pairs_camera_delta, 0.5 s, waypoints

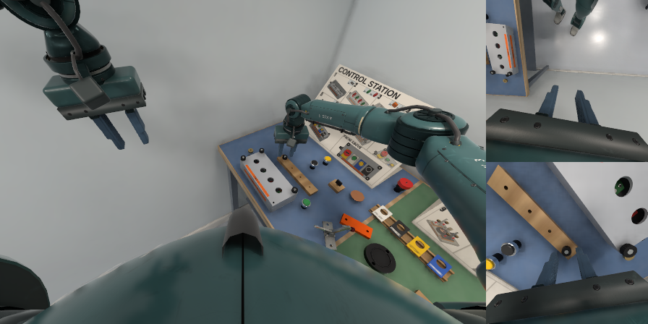R 169 -35 703, 0 64 77, -100 0 1, 34. L -216 -44 345, 0 65 76, -94 26 -22, 33. Base. Head 0 50. Camera 1430, 0 -64 -77

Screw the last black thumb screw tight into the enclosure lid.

R: position x=+1 y=+12 z=+13 rotation rx=+0.1 ry=+0.0 rz=+0.0 | L: position x=+0 y=+0 z=+0 | base forward=+0 left=+0 turn_left=+0.0 | head pan=-0.1 tilt=-0.1
